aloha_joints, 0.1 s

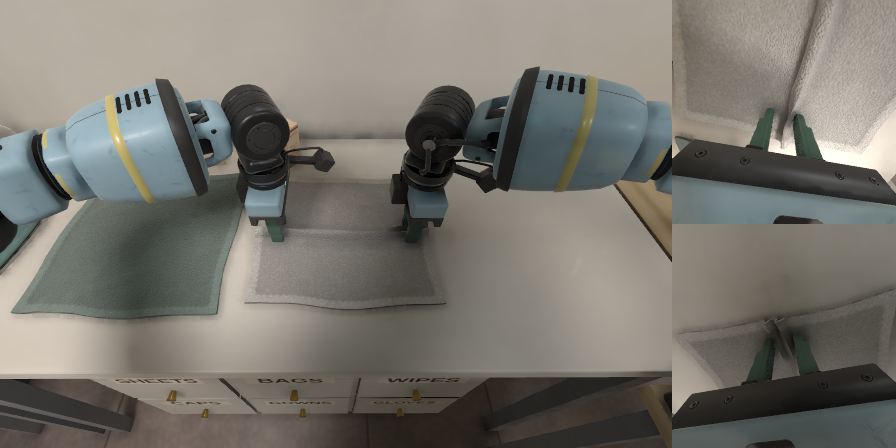R joints 119 28 -102 90 -91 78 -27, 542 -129 835, 1 0 -100, -100 0 -1, 28. L joints 109 24 -89 87 82 -87 -27, 544 99 835, 0 0 -100, -100 1 0, 28. Torso joints 383. Base. Head 0 52. Camera 197 0 1279, 62 0 -78, 0 -100 0
[1.909, 0.420, -1.550, 1.523, 1.424, -1.515, -0.470, 0.25, 2.069, 0.484, -1.780, 1.574, -1.580, 1.360, -0.476, 0.25, 0.383, 0.000, 0.000, 0.000, -0.001, 0.900]

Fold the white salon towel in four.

[1.905, 0.419, -1.551, 1.517, 1.425, -1.514, -0.475, 0.25, 2.064, 0.482, -1.783, 1.571, -1.584, 1.356, -0.477, 0.25, 0.383, 0.000, 0.000, 0.000, 0.001, 0.900]
